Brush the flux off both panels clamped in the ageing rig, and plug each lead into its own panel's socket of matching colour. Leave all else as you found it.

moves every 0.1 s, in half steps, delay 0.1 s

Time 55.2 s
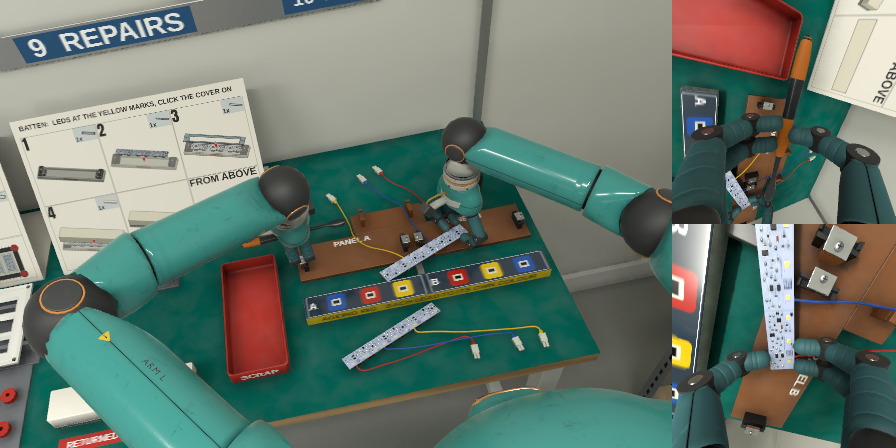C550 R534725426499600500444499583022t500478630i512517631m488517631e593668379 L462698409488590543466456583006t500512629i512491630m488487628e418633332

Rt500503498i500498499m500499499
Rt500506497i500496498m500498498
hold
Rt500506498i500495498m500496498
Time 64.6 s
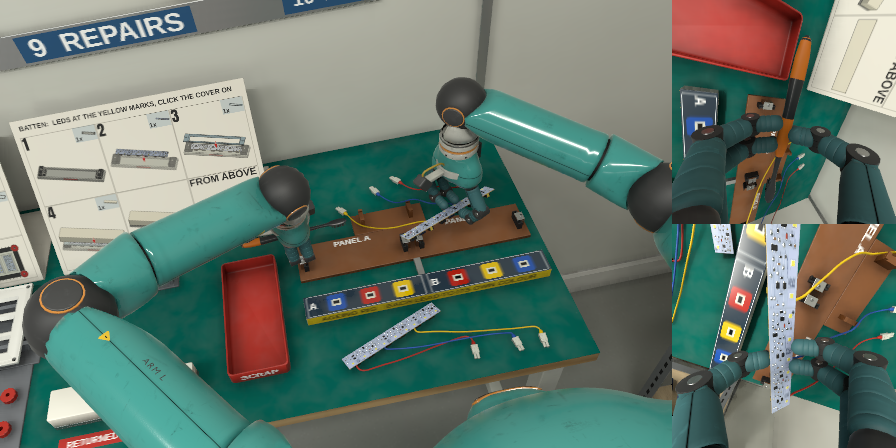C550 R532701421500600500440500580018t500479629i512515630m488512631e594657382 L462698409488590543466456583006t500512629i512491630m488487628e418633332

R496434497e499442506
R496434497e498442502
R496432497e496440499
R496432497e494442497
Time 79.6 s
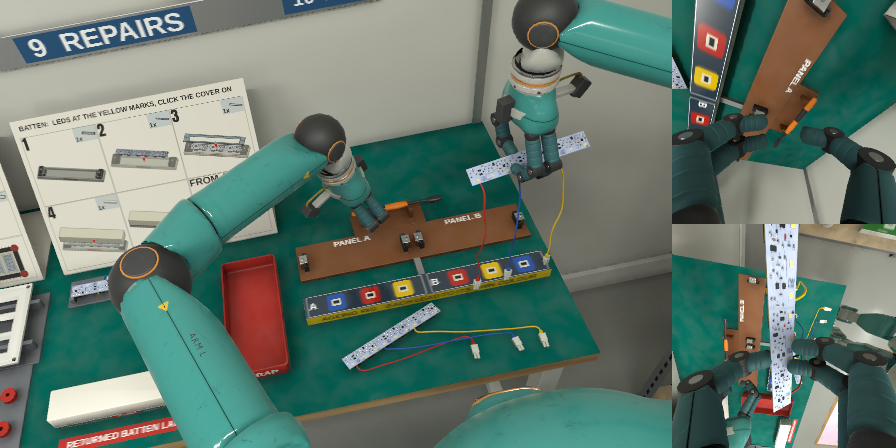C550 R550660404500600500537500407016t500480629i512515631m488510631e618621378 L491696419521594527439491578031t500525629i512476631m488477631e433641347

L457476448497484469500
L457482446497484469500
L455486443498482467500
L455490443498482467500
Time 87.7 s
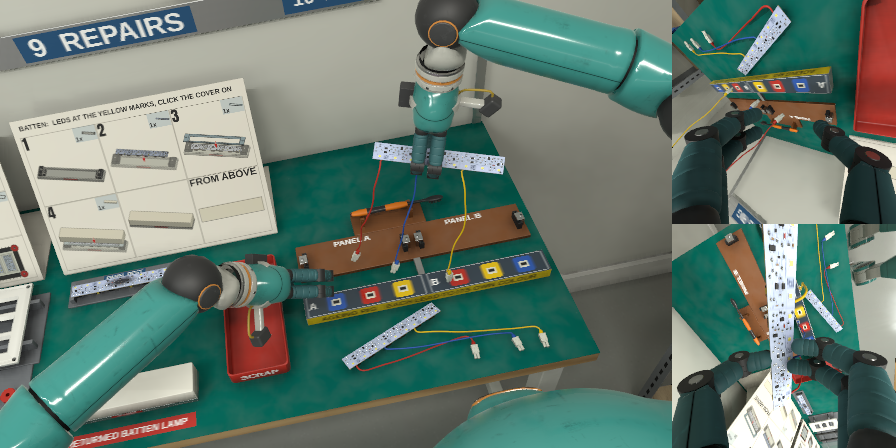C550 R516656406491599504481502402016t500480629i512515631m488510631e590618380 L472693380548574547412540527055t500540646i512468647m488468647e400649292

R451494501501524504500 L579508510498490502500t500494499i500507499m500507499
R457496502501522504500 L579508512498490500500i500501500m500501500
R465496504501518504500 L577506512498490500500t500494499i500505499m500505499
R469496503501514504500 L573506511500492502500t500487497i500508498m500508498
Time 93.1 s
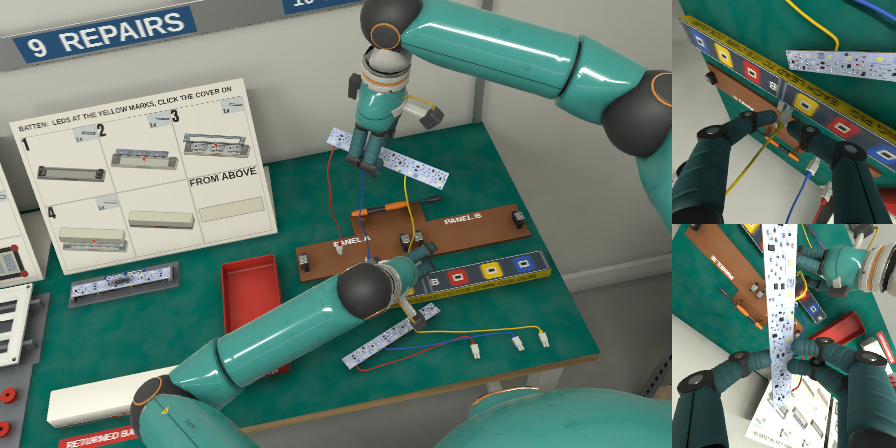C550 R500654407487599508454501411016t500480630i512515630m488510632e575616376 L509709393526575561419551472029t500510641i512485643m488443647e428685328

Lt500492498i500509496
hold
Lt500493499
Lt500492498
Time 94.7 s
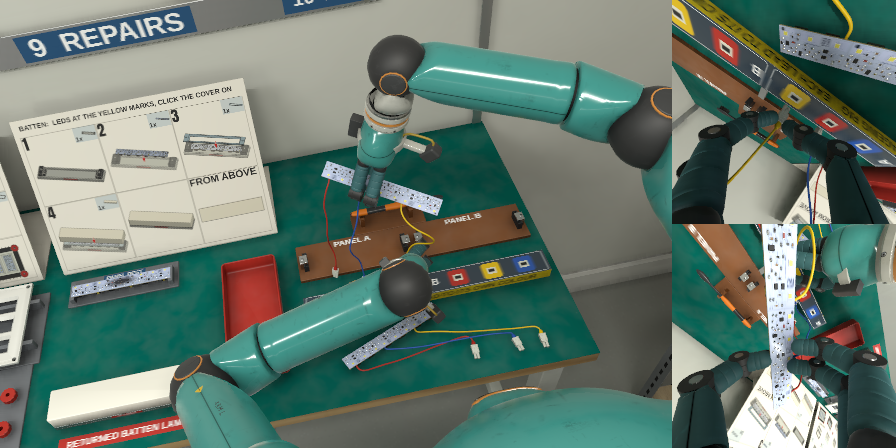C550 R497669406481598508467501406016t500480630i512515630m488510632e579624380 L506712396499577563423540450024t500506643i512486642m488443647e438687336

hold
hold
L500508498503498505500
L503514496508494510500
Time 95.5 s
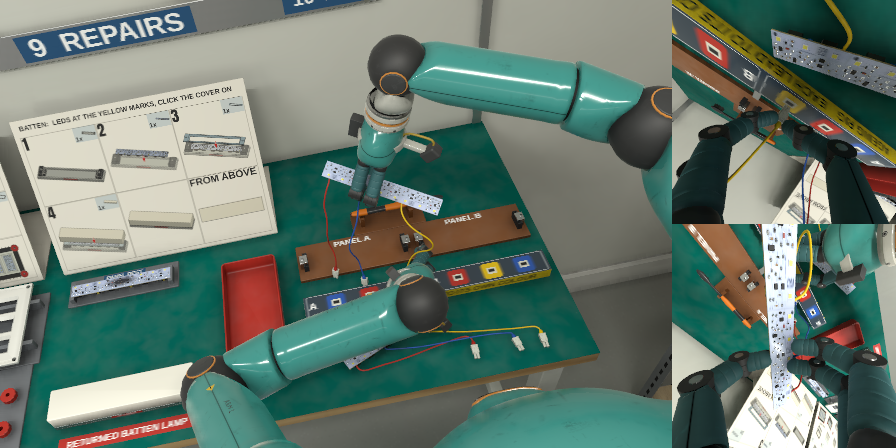C550 R497669406481598508467501406016t500480630i512515630m488510632e579624380 L506715395489573568423537448024t500506643i512486642m488443647e442689336

L499508504
L499506504
L498506502
L500508500
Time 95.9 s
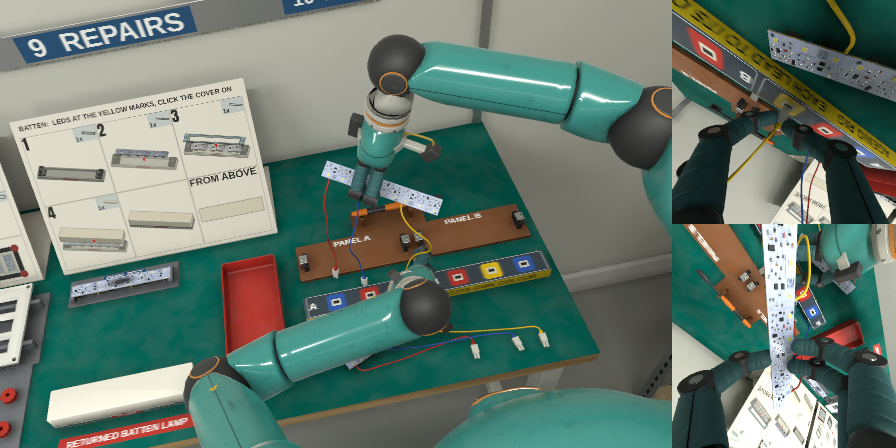C550 R497669406481598508467501406016t500480630i512515630m488510632e579624380 L506716395489572568423537448024t500506643i512486642m488443647e442690336

L500510500
R500500502
hold
L500508500
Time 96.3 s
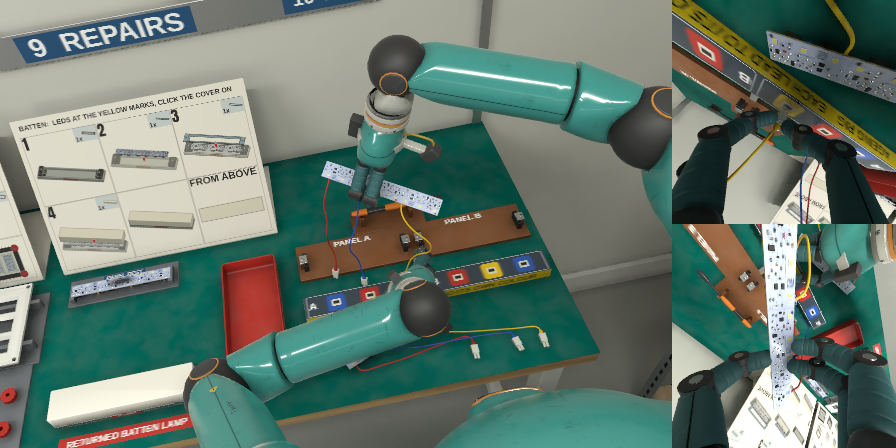C550 R497669406481598508467501406016t500480630i512515630m488510632e579624380 L506717395489572568423537448024t500505643i512485642m488443647e442690336

hold
hold
L500502500
L500496500
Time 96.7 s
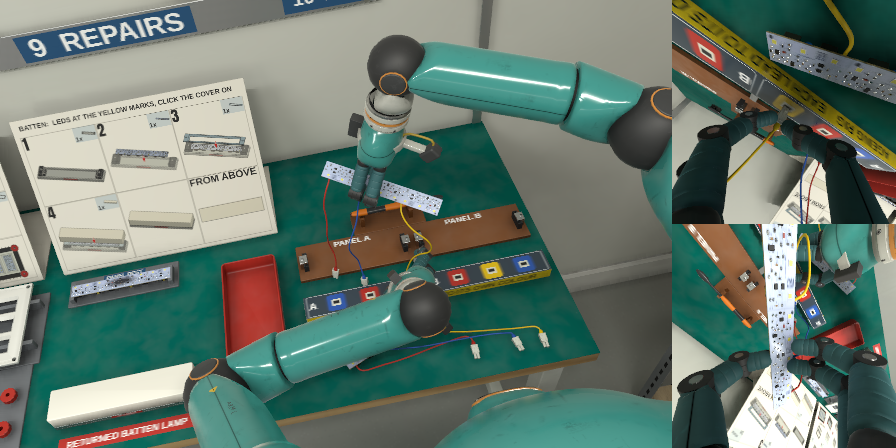C550 R497669406481598508467501406016t500480630i512515630m488510632e579624380 L506717395489572568423537448024t500505643i512485642m488443647e442690336

L502496502496496499500
L504496501490492498500
L504496499488490498500
L504496501490492498500
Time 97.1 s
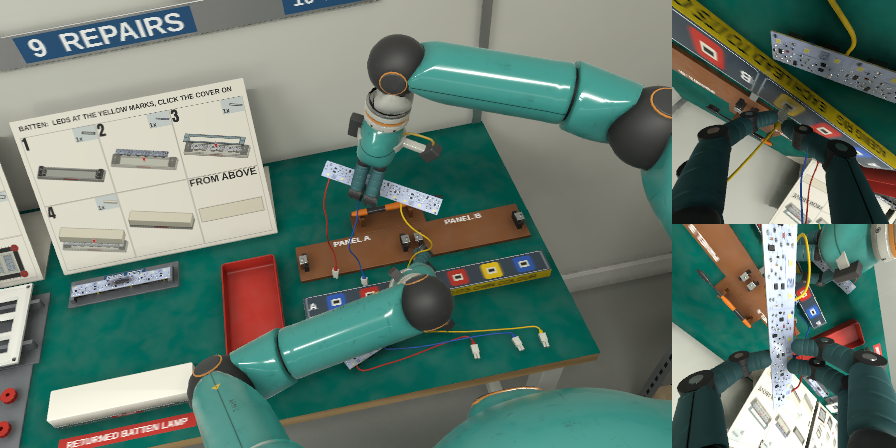C550 R497669406481598508467501406016t500480630i512515630m488510632e579624380 L506716395487575565425536444024t500505643i512486642m488443647e444690337

L502498500494496501500
hold
hold
L496502499501500496500
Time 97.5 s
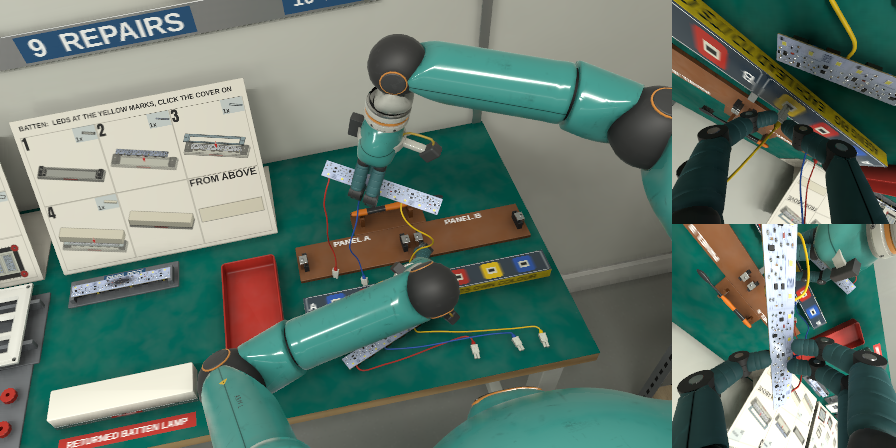C550 R497669406481598508467501406016t500480630i512515630m488510632e579624380 L507715395485578561427533440024t500505643i512486642m488443647e446690339

L492502499501500494500
hold
L498502500500500498500
L500506500
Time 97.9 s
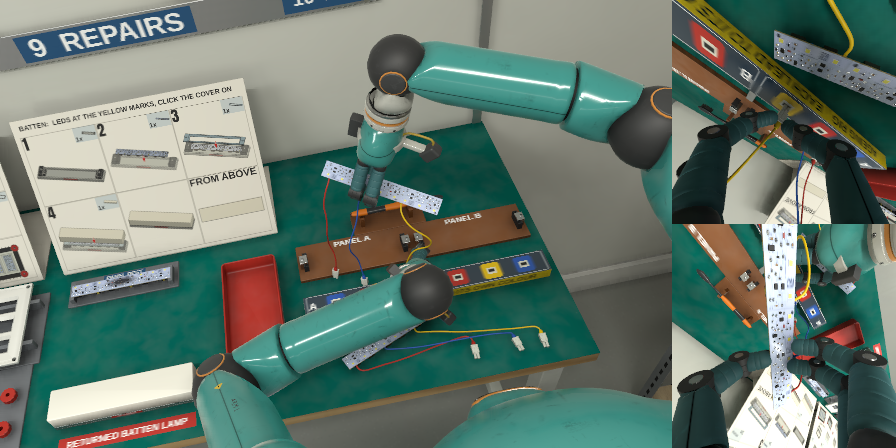C550 R497669406481598508467501406016t500480630i512515630m488510632e579624380 L506716395487578561428535440024t500505643i512486642m488443647e445690338

L500506500
L500506500
L500506500
L500506500
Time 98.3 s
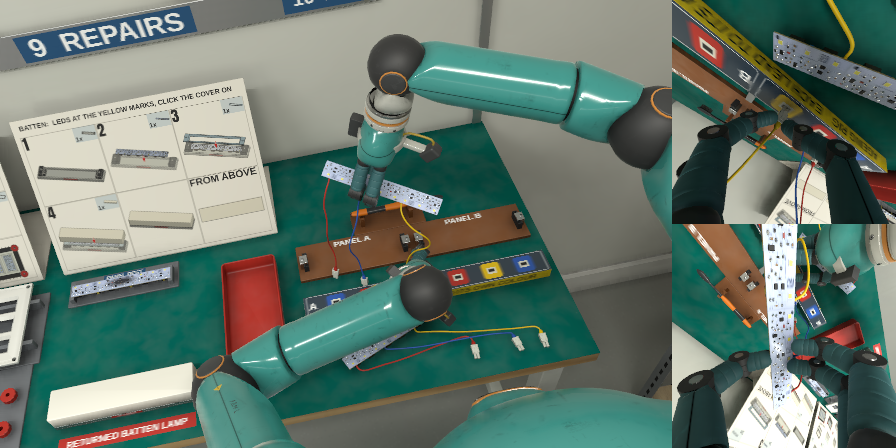C550 R497669406481598508467501406016t500480630i512515630m488510632e579624380 L506717395487578561428536440024t500505643i512485642m488443647e444691337

hold
hold
hold
L500504500
L500506500
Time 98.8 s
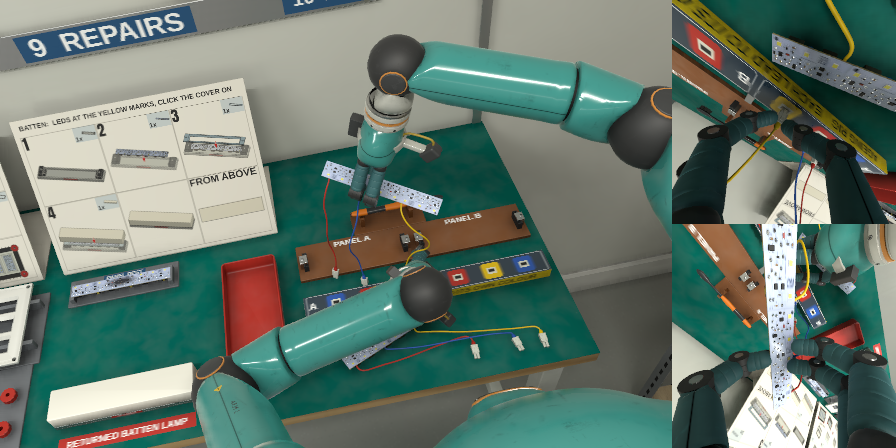C550 R497669406481598508467501406016t500480630i512515630m488510632e579624380 L506717395487578561428536440024t500505643i512485642m488443647e444691337

L500508500
L500510500
L500512500
L500512500
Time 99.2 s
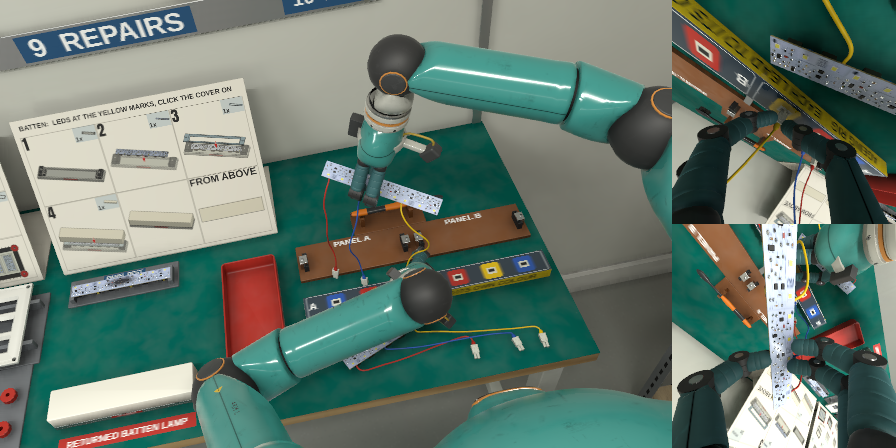C550 R497669406481598508467501406016t500480630i512515630m488510632e579624380 L506718395487578561429536440024t500505643i512485642m488443647e444691337

hold
hold
hold
L500502500t500532503i500481505m500527500
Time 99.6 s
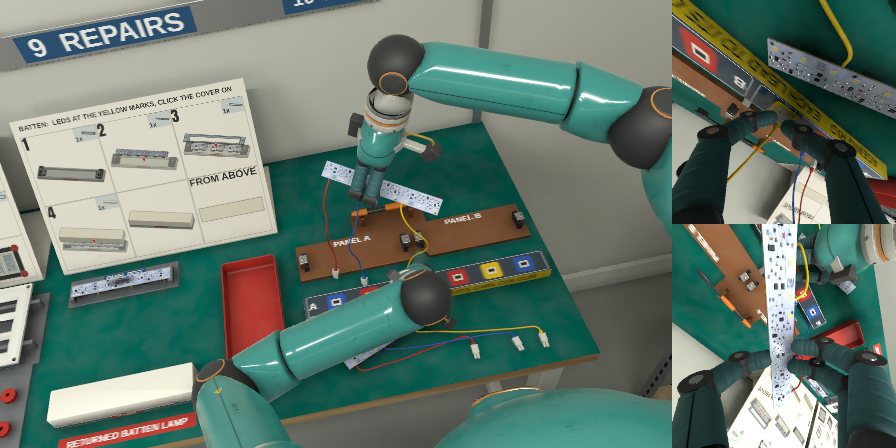C550 R497669406481598508467501406016t500480630i512515630m488510632e579624380 L506719395487578561429536440024t500505643i512485642m488443647e444692336

Lt500536502i500478505
L500498502t500538501i500476505
L496500499t500533500i500493501
L494502499t500528501i500502500
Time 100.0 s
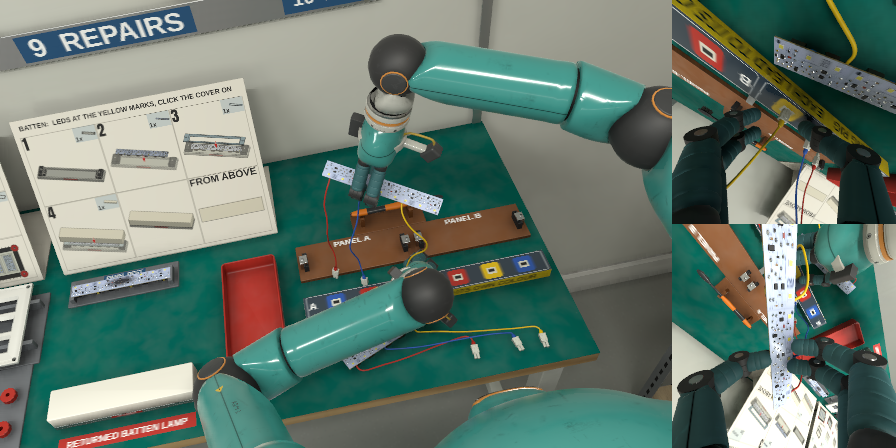C550 R497669406481598508467501406016t500480630i512515630m488510632e579624380 L506717395488578562428536440044t500527643i512465648m488468647e445691337

L494502497t500523501
L498502489t500518502i500504499
L500502480t500514502
L504500468t500509502
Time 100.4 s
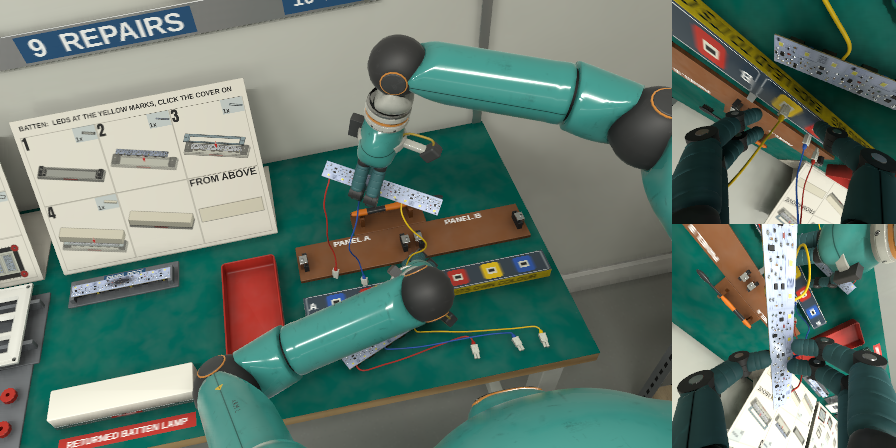C550 R497669406481598508467501406016t500480630i512515630m488510632e579624380 L506716393487578561428535440060t500546644i512469647m488469647e445691337

L507488459t500487502e502502500
R501498496501498504500 L515484438t500482501e508506501
R501496494503498507500 L514482423t500483500e505496507
R499494492504496511500 L496480440500510500500e476478500
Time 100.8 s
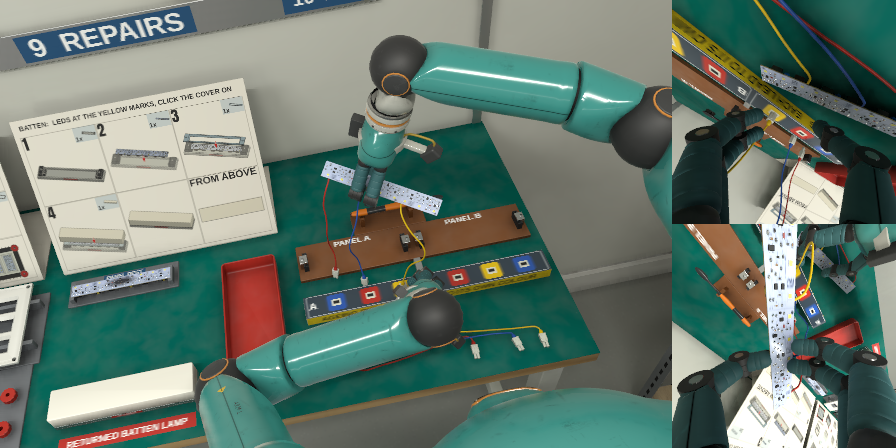C550 R497668405479597509468501405016t500480630i512515630m488510632e580625380 L508714382488578561428536440051t500538646i512470646m488469647e445692337

R500492488503494515500 L473478469500522500500e442470482
R499490484505492519500 L457480492500530498500e417464465
R499488482506490521500 L450482505500532498500e405456451
R499486482506490521500 L449480511500534498500
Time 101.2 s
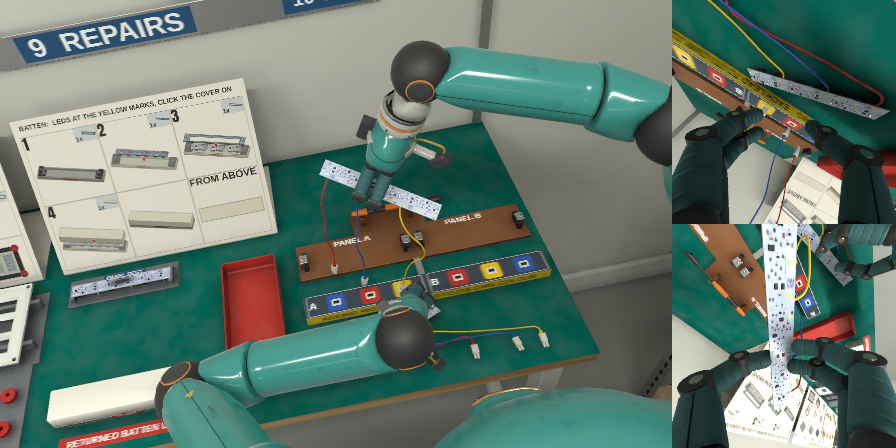C550 R496666402466594511472501404016t500480630i512515630m488510632e587626381 L502709376499578563419537454045t500532645i512470646m488470647e434686333

R499484482506490521500 L449476513500534498500
R499490484505490519500 L447480513500534498500
R500492488505492517500 L445480514500534498500
R500492490504494513500 L447480515502534498500
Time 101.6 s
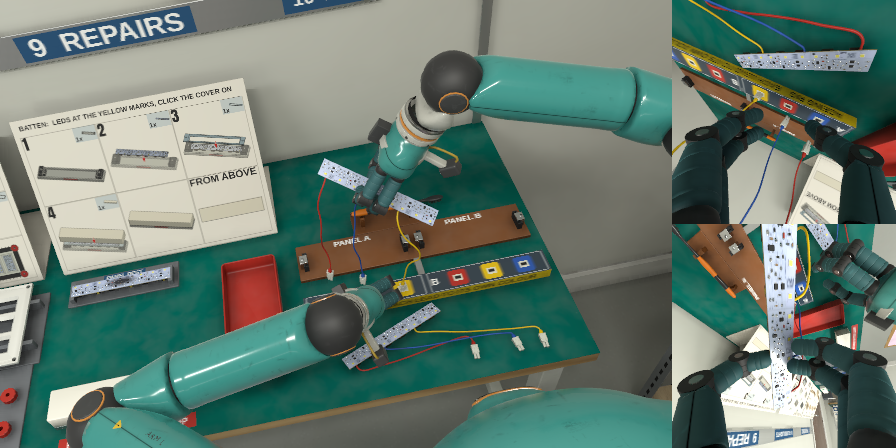C550 R496663399452587513479502402016t500480630i512515630m488510632e596628382 L491705379516577561410537476045t500532645i512470646m488470647e414673319

R499496492503496509500 L449478513502532498500
L460484509500526498500
L474488508500518498500
L487494506
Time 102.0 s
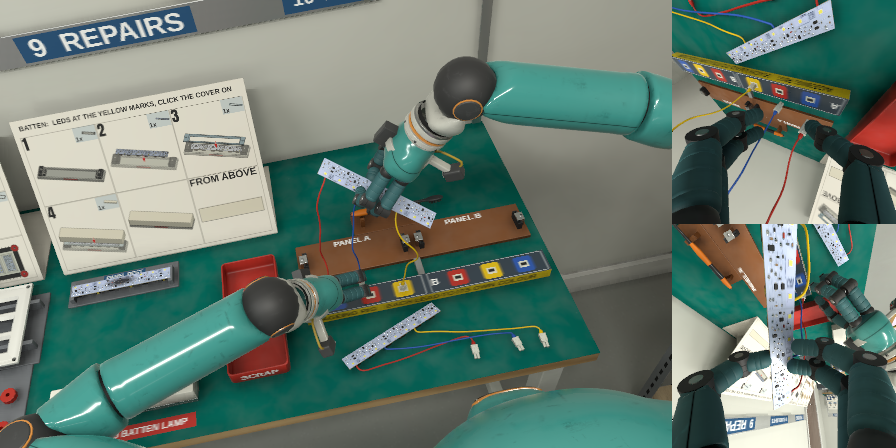C550 R496662397447584513481503402016t500480630i512515630m488510632e600630382 L481700381530577557408539496045t500532645i512470646m488470647e404658305

hold
hold
hold
Li500499500m500493500
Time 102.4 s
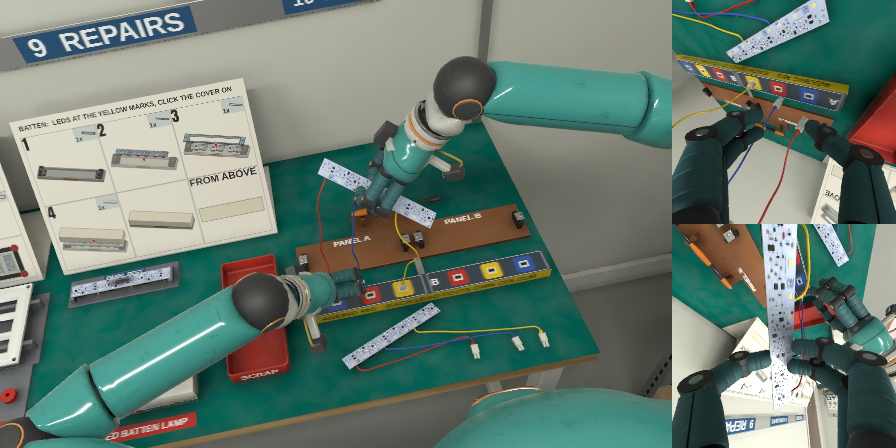C550 R496662397447584513481503402016t500480630i512515630m488510632e599630383 L480700382531576556408539498045t500532645i512470646m488470647e403656303

Lm500490501
Lm500490501
Lm500490500
Lm500490500
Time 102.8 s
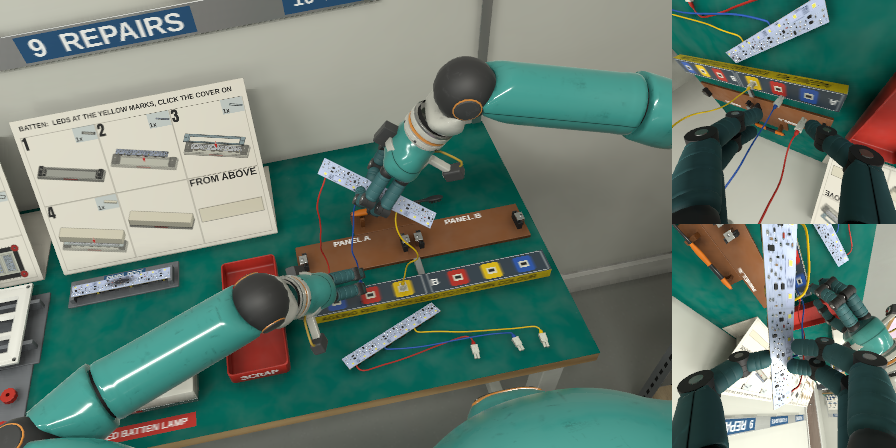C550 R496662397447584513481503402016t500480630i512515630m488510632e599630383 L480700382531576556408539498050t500532645i512469646m488461648e403656303

Lm500490500
Lm500490499
Lm500490499
Lm500492499
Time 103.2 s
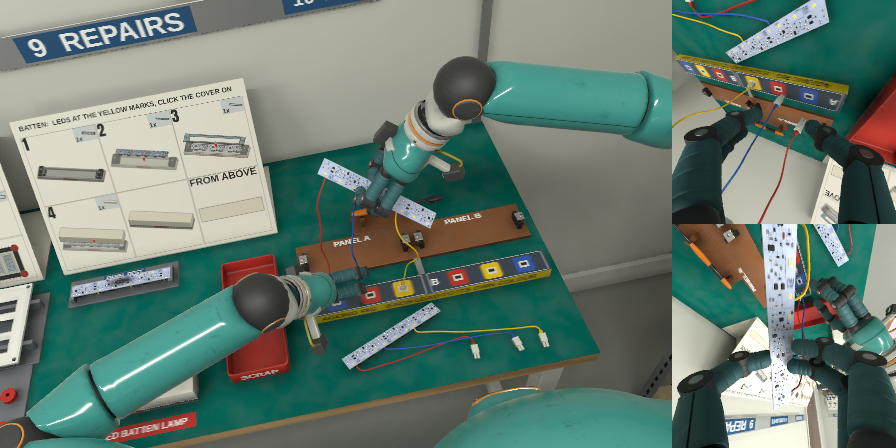C550 R496662397447584513481503402016t500480630i512515630m488510632e599630383 L480700382531576556408539498056t500532645i512469646m488449647e403656303

hold
hold
hold
hold
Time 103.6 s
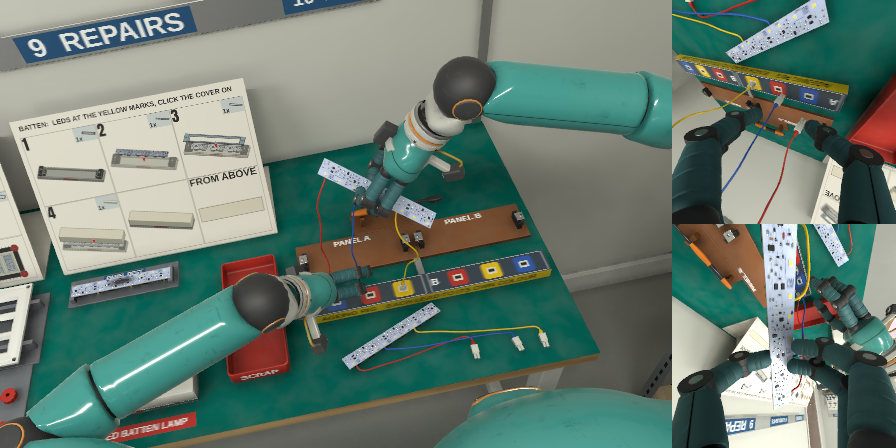C550 R496662397447584513481503402016t500480630i512515630m488510632e599630383 L480700382531576556408539498059t500532645i512469646m488443647e403656303

hold
L507506505500494502500
L516512511497486504500
L523516518495478507500
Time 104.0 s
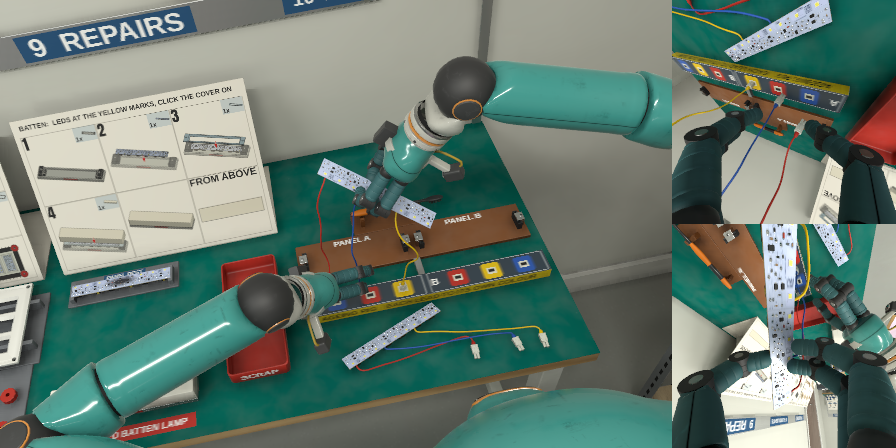C550 R496662397447584513481503402016t500480630i512515630m488510632e599630383 L482701382528577557408538495059t500532645i512469646m488443647e404657304

L526518523494474509500
L528522523494472509500
L527524521494472509500
R500498500t500505499i500494496m500496498 L517522519497482506500
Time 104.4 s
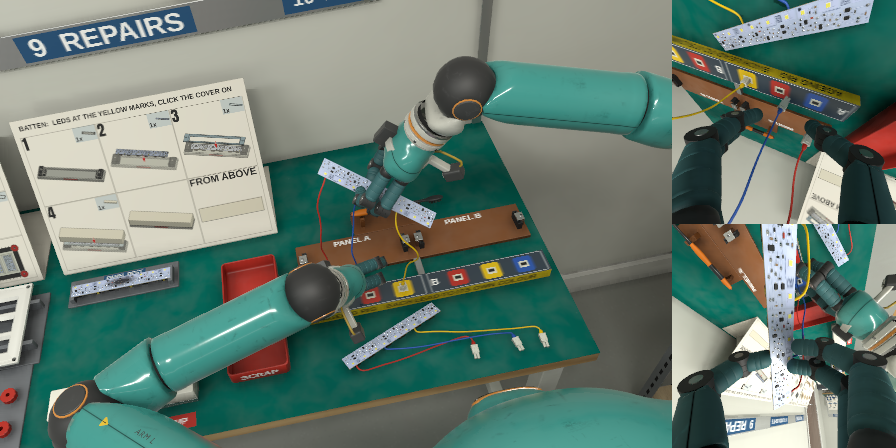C550 R496662397447584513481503402016t500480630i512515630m488510632e599630382 L487706387512581557409532475059t500532645i512469646m488443647e412667318

L509522518
L503524517500498500500
L501524514
L498518512
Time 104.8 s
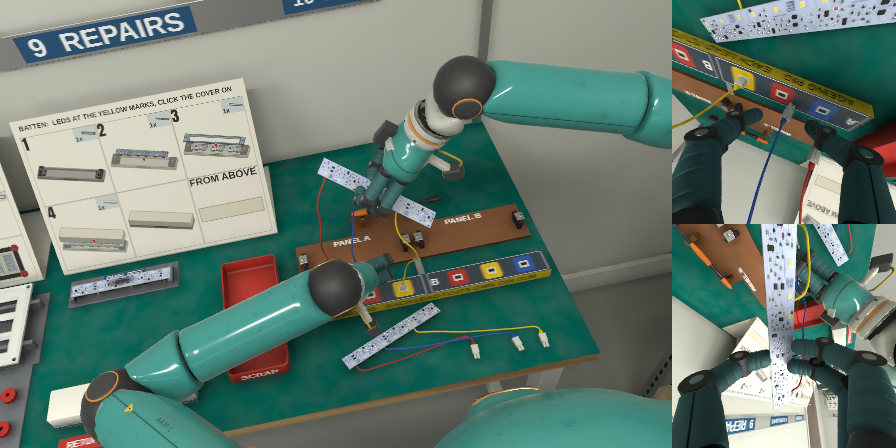C550 R496662397447584513481503402016t500480630i512515630m488510632e599630382 L489711391507582557410530469059t500532645i512469646m488443647e418672324

L499512508
L499506504
hold
hold
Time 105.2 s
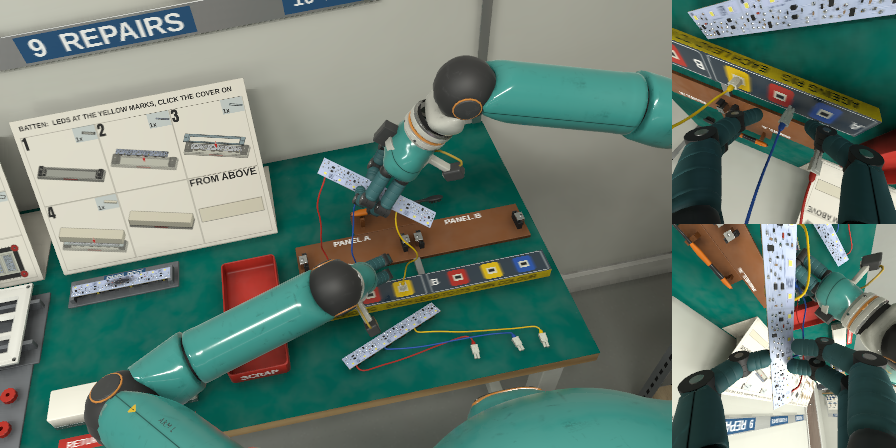C550 R496662397447584513481503402016t500480630i512515630m488510632e599630382 L488713393508582557410530469059t500532645i512469646m488443647e418674324

hold
L500500498
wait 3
Lt500495502i500504502
Lt500488498i500509498
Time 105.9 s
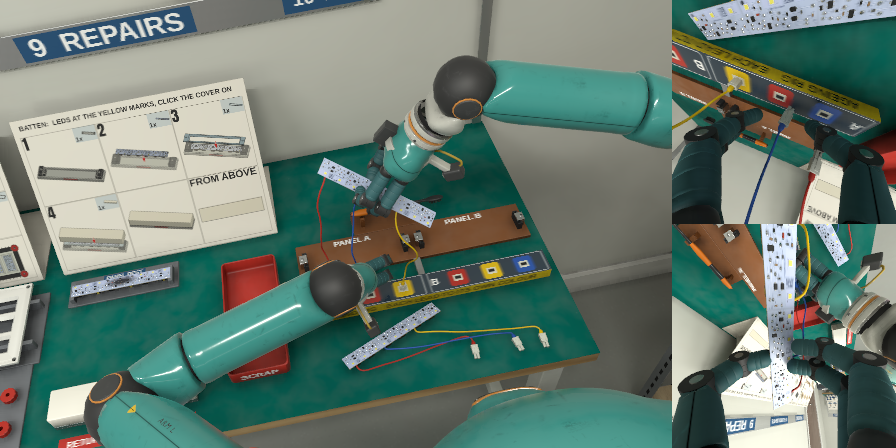C550 R496662397447584513481503402016t500480630i512515630m488510632e599630382 L488713392508582557410530469059t500532645i512469646m488443647e418674324

Lt500488498i500509498
Lt500487497i500509498
Lt500489497i500509497
Lt500490498i500509497
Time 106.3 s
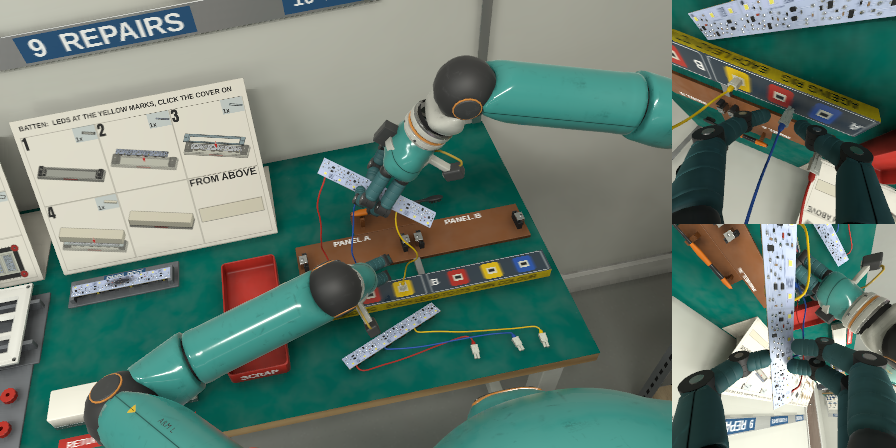C550 R496662397447584513481503402016t500480630i512515630m488510632e599630382 L488713392508582557410530469040t500518644i512479645m488443647e418674324

Lt500491498i500509497
Lt500491498i500509497
Lt500491497i500509496
Lt500492498i500509496
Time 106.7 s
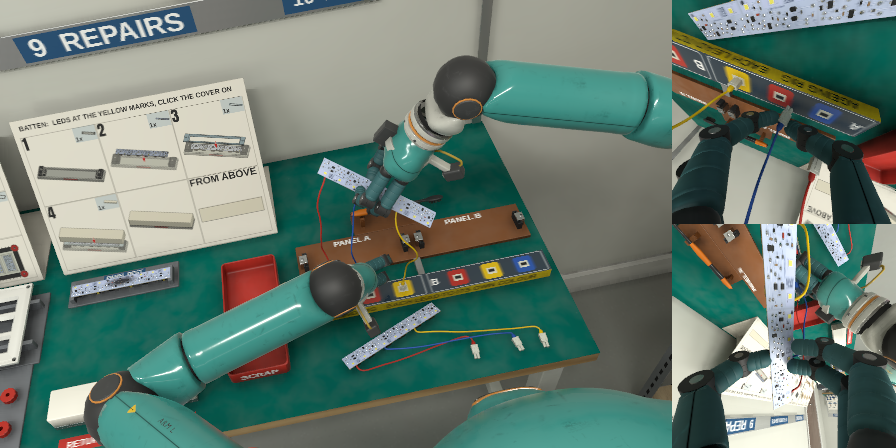C550 R496662397447584513481503402016t500480630i512515630m488510632e599630382 L488713392508582557410530469026t500508642i512487642m488443647e418674324

Lt500492498
hold
hold
R494508501499502496500t500506497i500495497 L492498499502494500500
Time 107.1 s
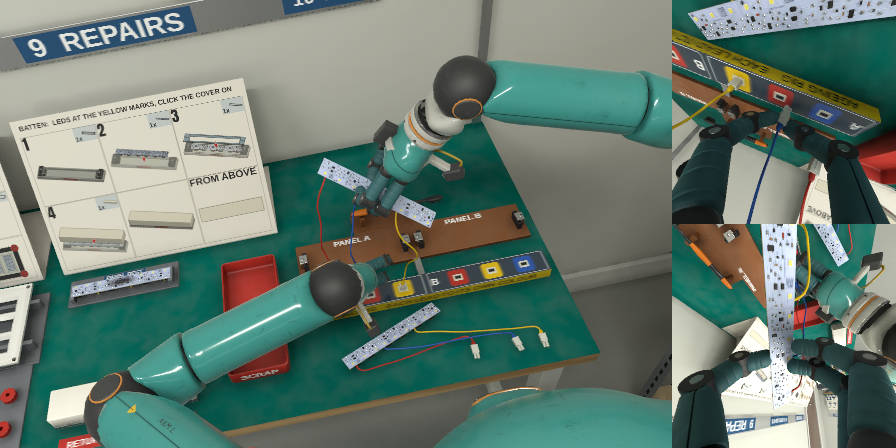C550 R496662397447584513481503402016t500480630i512515630m488510632e599630382 L488713392508582557410530469025t500507643i512487642m488443647e418674324

R486516501496502489500 L484496497506488501500
R475522502495504483500 L476496496508482499500
R469526503496506479500 L468498494509476497500
R467530502494506477500 L467500494511474498500
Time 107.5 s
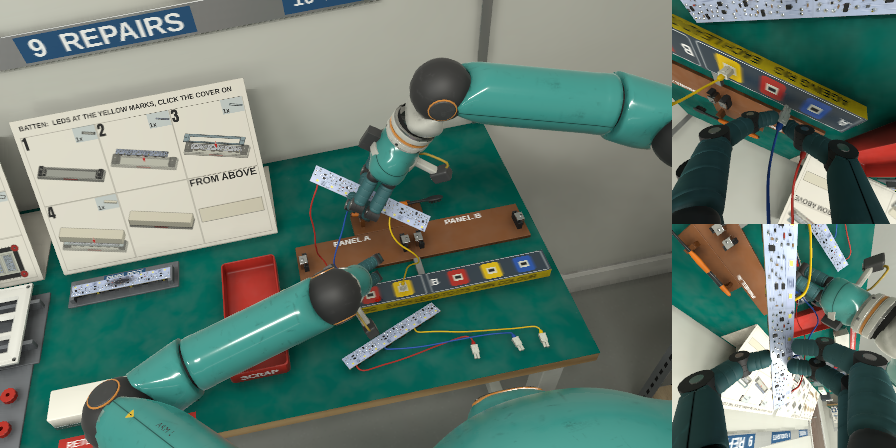C550 R492666398455589512479502402016t500480630i512515631m488510632e593629382 L484712392501579561414532461025t500507643i512487642m488443647e417675323

R469530503494504479500 L468502496510474500500
R477522502497504483500 L476502498506480499500
R486514501498504487500 L484502497504488499500
R492508501 L492500499504494501500
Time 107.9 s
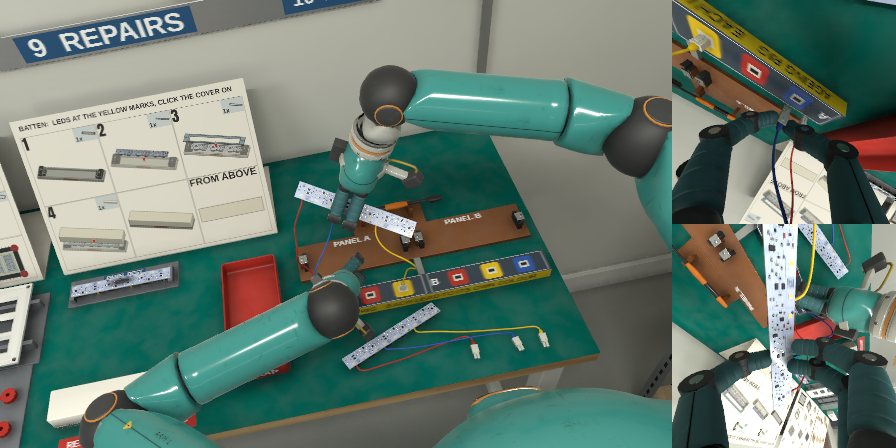C550 R486672398469595509476502403016t500480630i512515631m488510632e578628380 L478712391492575565422536449025t500507643i512487642m488443647e417677319

hold
hold
hold
hold
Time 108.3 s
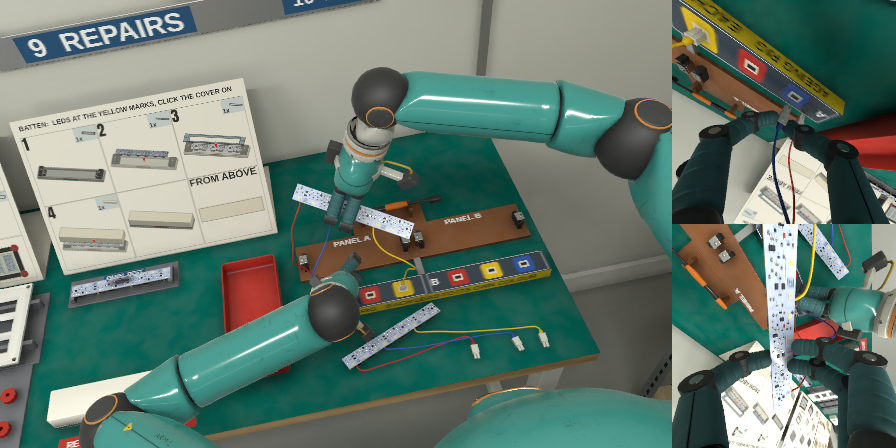C550 R486673398471595509475502403016t500480630i512515631m488510632e576628380 L477712391490574566422536448025t500507643i512487642m488443647e416678319

hold
hold
hold
hold
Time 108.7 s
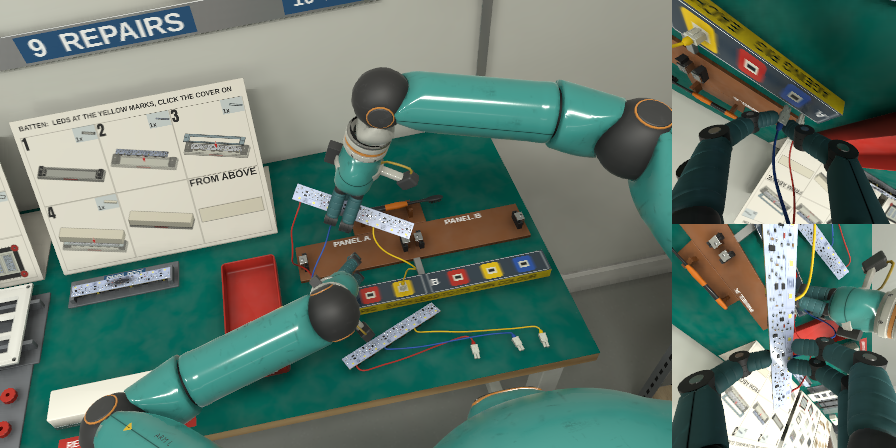C550 R486673398471595509475502403016t500480630i512515631m488510632e576628380 L477712391490574566422536448025t500507643i512487642m488443647e416678319

hold
hold
hold
hold
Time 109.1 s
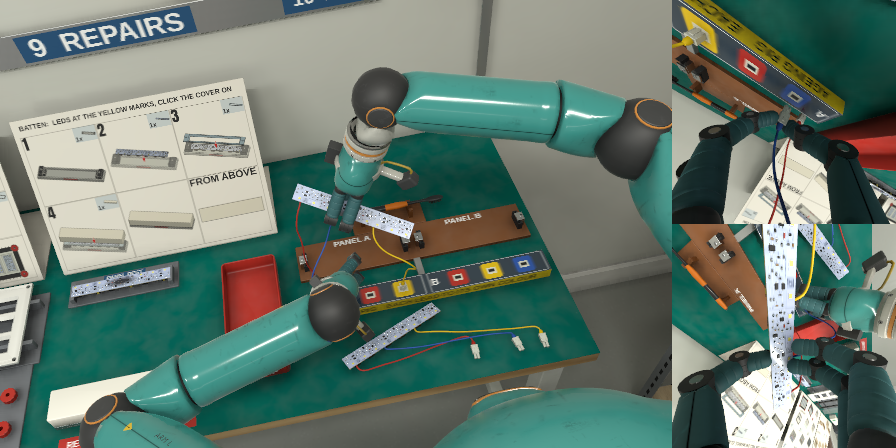C550 R486673398471595509475502403016t500480630i512515631m488510632e576628380 L477712391490574566422536448025t500507643i512487642m488443647e417678319

hold
hold
hold
hold
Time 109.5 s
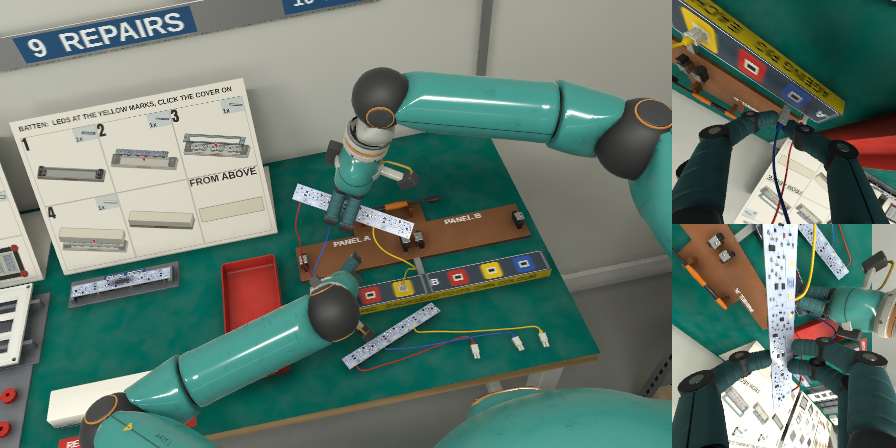C550 R486673398471595509475502403016t500480630i512515631m488510632e576628380 L477712391490574566422536448025t500507643i512487642m488443647e417678319

hold
hold
hold
hold
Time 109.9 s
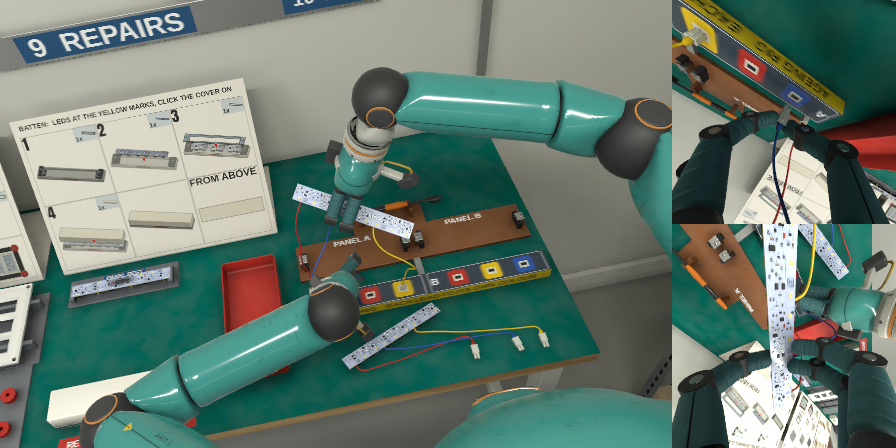C550 R486673398471595509475502403016t500480630i512515631m488510632e576628380 L477712391490574566422536448025t500507643i512487642m488443647e417678319

hold
hold
hold
hold
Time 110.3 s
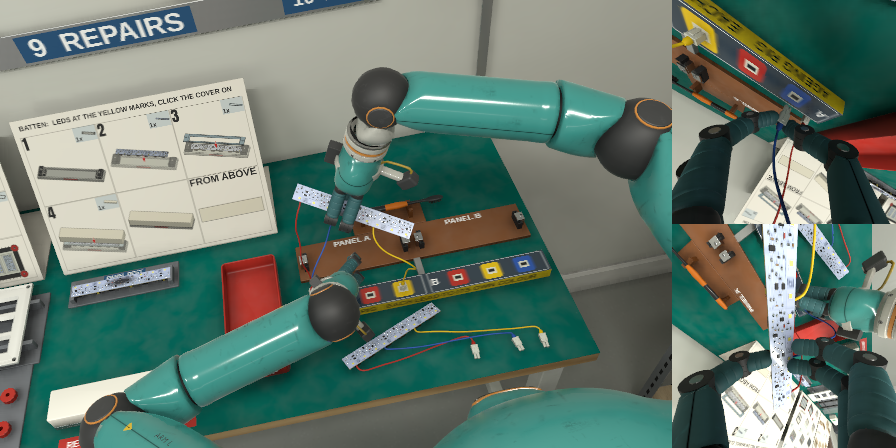C550 R486673398471595509475502403016t500480630i512515631m488510632e576628380 L477712391490574566422536448025t500507643i512487642m488443647e417678319

hold
hold
hold
L498510500499496504500
